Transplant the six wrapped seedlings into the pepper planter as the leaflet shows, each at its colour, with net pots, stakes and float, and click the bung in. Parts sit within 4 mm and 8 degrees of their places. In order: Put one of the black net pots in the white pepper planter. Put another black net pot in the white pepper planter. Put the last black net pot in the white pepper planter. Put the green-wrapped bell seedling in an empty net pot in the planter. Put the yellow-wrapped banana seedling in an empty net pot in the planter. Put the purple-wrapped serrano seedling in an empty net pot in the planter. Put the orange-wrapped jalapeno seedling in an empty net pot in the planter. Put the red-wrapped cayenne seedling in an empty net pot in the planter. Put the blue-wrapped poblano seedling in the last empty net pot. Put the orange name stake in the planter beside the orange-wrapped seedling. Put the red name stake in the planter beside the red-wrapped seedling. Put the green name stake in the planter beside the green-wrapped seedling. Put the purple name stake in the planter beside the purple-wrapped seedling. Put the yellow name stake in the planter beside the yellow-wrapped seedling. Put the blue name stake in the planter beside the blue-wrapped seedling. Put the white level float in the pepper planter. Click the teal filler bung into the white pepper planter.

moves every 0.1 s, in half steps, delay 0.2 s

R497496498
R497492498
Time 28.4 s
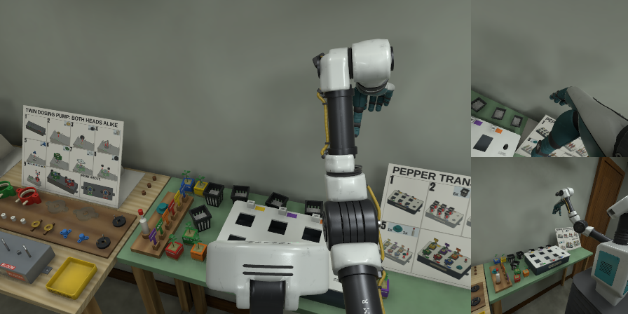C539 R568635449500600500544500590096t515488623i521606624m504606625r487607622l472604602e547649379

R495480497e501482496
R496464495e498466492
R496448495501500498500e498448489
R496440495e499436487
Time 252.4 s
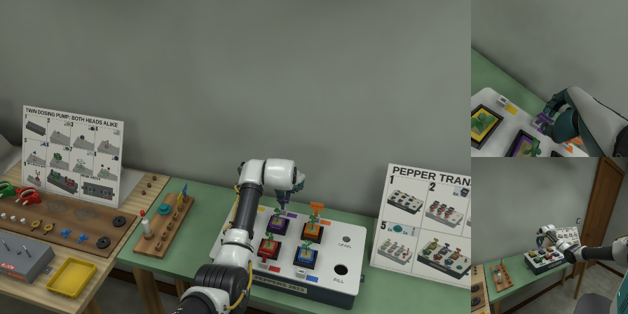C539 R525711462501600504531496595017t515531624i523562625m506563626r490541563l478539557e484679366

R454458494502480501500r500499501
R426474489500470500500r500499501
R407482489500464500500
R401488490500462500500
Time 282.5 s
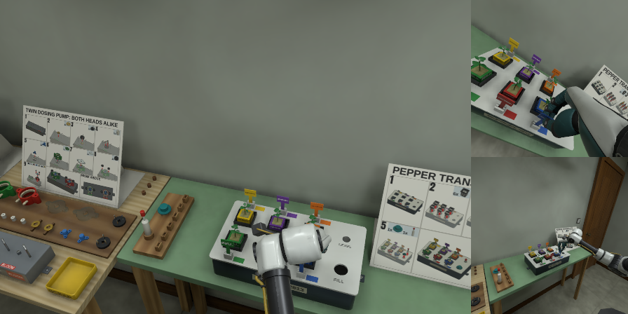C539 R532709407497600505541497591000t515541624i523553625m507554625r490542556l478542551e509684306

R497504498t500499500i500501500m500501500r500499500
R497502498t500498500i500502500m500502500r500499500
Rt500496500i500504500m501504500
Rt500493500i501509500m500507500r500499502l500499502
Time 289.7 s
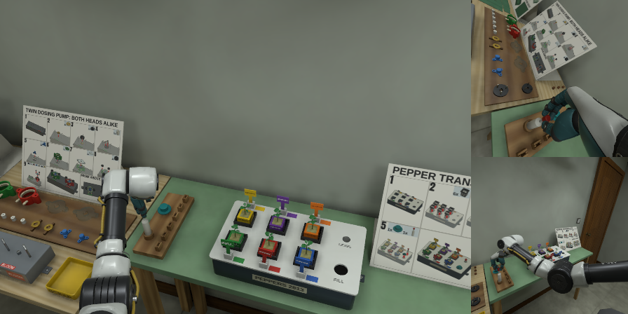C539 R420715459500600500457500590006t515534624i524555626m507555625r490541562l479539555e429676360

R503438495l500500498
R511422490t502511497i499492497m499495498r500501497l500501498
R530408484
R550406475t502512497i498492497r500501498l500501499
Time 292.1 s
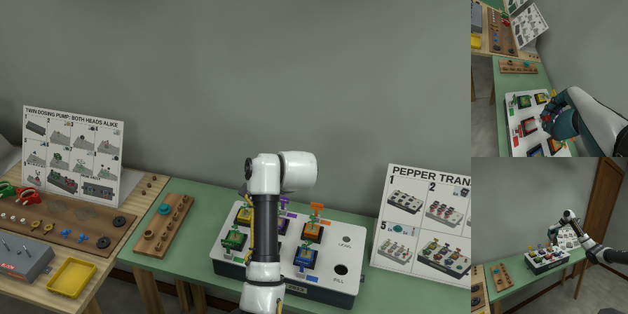C539 R514678418500600499458501591004t514535624i525555625m506554625r489543556l478542551e504672333

R607500450
R601506452i497490496
R585524458
R561538469
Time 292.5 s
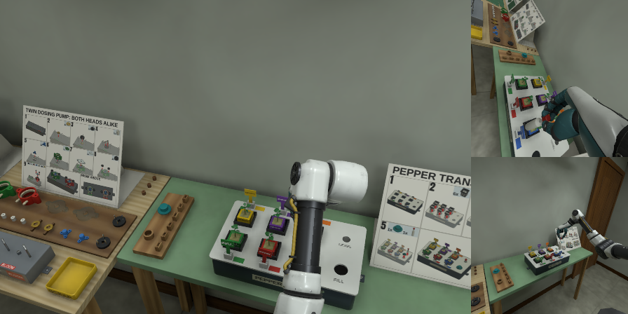C539 R533679410500600499458500591004t514535624i525555625m506554625r489543556l478542551e511666327

R531544482
R513536492
R499520497
hold
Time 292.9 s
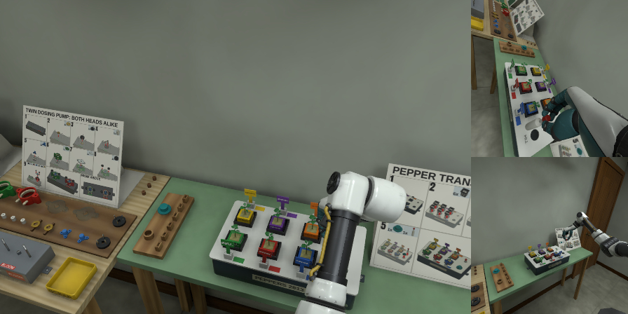C539 R547686403500600499458500591004t514535624i524555625m506554625r489543556l478542551e515663322

R495498497
hold
hold
B502498500
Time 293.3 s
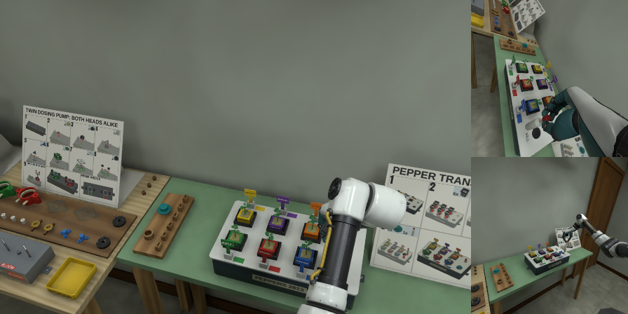C539 R547688403500600499458500591004t514535624i524555625m506554625r489543556l478542551e515664321

B510493501
B521486501
B531480502
Rt503513496i497489496 B538475502
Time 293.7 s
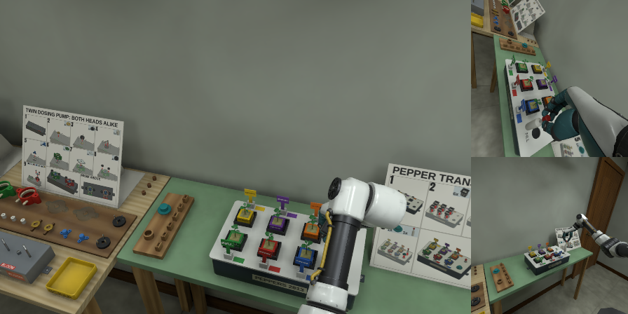C539 R548687405500600500458500591004t514535624i524555625m506554625r489543556l478542551e518664325

B543472503
B544470503
B540473503
B534477502
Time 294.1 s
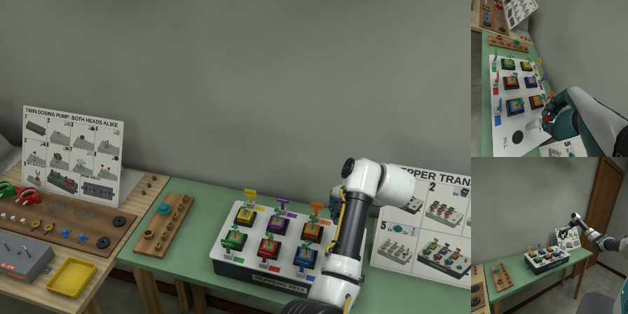C539 R557689420500600500457500591004t514535624i524554626m506554625r489543556l478542551e526664338

R491492492 B525483501
B514490501
hold
hold
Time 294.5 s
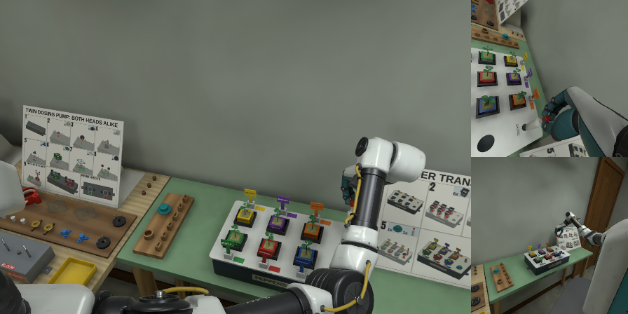C539 R567689436500600499457501590004t514535624i524554626m506554625r489543556l478542551e537664352

hold
hold
hold
hold
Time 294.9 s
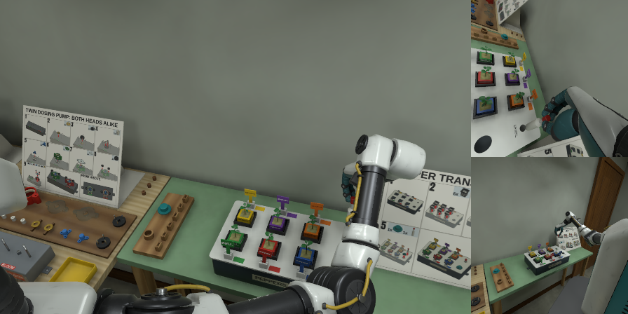C539 R567688435500600500457500590004t514535624i524554626m506554625r489543556l478542551e537664353

Rt504513496i497489495m500497499
hold
hold
hold
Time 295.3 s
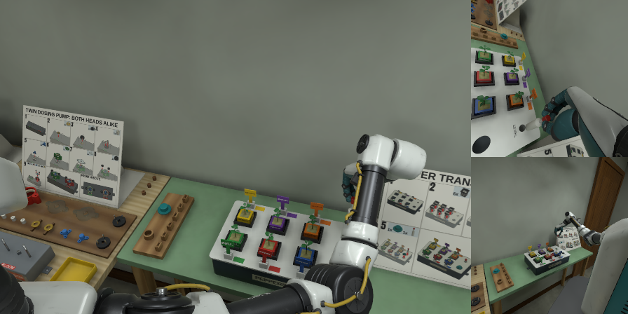C539 R567689437500600499457500590004t515535624i524554625m506554625r489543556l478542551e537664354

hold
R496498495
R494500494
R493502493
